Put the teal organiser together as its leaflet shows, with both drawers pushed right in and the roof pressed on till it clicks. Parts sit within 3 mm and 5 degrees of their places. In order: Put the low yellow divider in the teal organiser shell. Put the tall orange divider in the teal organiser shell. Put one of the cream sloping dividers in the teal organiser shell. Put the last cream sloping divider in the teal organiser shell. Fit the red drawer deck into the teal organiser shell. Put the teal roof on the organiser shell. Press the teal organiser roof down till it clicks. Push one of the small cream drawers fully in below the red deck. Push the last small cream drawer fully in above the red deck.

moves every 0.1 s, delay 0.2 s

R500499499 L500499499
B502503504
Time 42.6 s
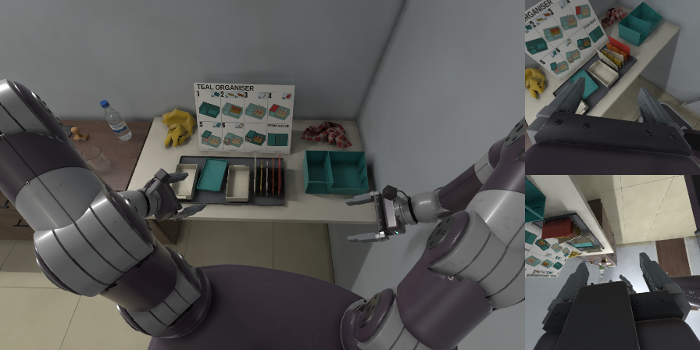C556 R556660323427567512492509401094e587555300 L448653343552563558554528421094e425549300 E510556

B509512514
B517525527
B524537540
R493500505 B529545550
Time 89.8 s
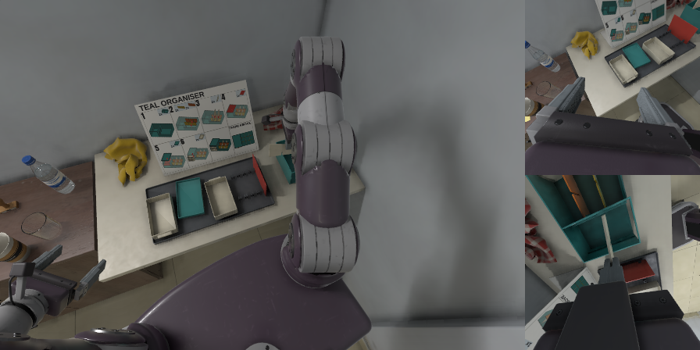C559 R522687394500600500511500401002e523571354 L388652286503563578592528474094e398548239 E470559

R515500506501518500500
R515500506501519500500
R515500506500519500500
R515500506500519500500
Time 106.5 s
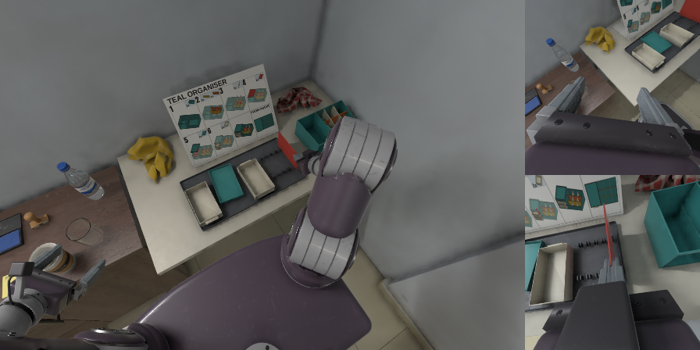C559 R530702395461562568586499550002e545601334 L388651286503563578592528474094e397548239 E470559

R530494477509499488500
R536501473510499487500e521503483
R538503473510500486500e525504487
R538504473511500485500e526507485
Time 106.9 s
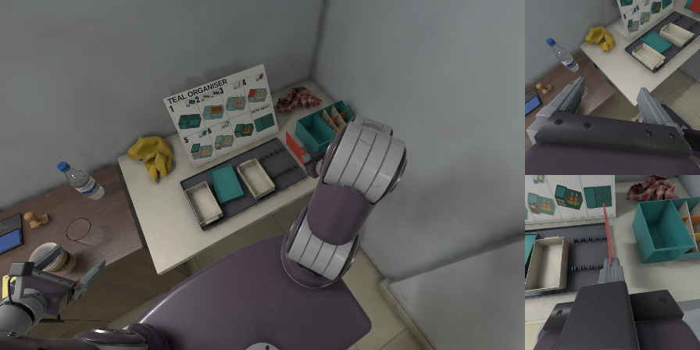C559 R540698387468559574584482551002e550597328 L388652286503563578592528474094e397548239 E470559

R537504473511500484500e526510482
R536504473510500484500e524512479
R536504474510500484500e524513478
R535505474510500484500e524516477 Le502500500
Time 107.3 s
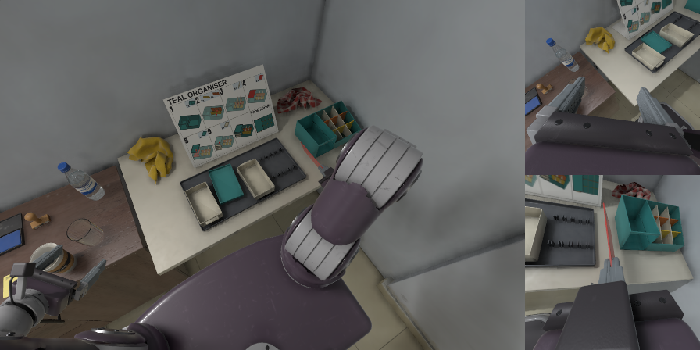C559 R556700376480553582577456547002e561601320 L388652286503563578592528474094e396548239 E470559

R535505476509501484500
R532506480509501484500
R528507486509501484500
R521507497509502484500
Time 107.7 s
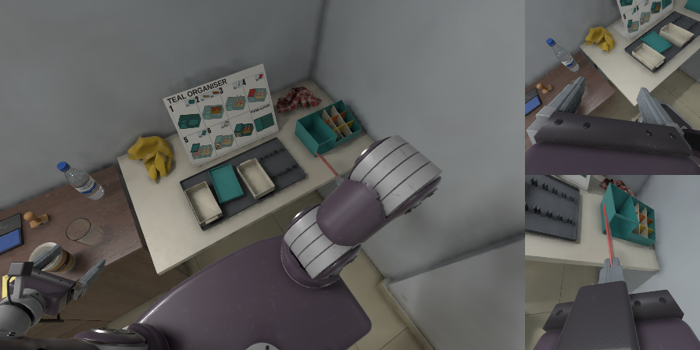C559 R570702367491544589565434539002e569607311 L388651286503563578592528474094e396547239 E470559

R516507507509502484500
R509509517508502484500
R505509524508502484500
R503508525508502485500
